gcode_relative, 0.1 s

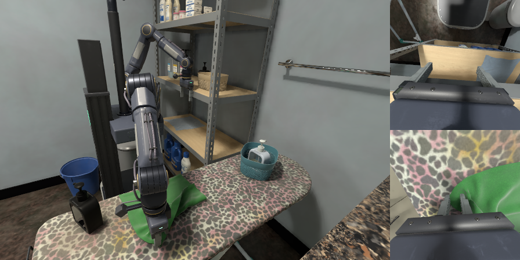R -117 -747 655, 0 0 -100, 10 99 0, 24. L 374 -47 892, 0 0 -100, 0 100 0, 110. Camera -237 -1126 1197, 50 77 -41, 85 -53 4

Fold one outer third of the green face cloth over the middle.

T1 G91 G1 X-0.4 Y-1.4 Z0.0 A0.0 B0.0 C0.0 S17.0
